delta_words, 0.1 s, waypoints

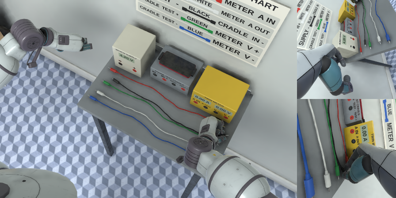R 289 1270 427, 65 76 3, -3 -2 100, 0, tips 21 47 153, 24 71 155, 9 55 85. L -285 1149 756, 0 87 50, -100 0 -1, 19, tips 24 -30 133, 26 -85 135, 9 -54 93. Base. Camera 1290, 0 91 42, 100 0 0

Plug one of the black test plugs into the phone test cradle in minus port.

R right 4 down 3 near 2 ccw 3 tipleft 1t500506499i501494499m500500500 L right 0 tipaway 0 open 1t500500500i500500500m500500500 B500500500
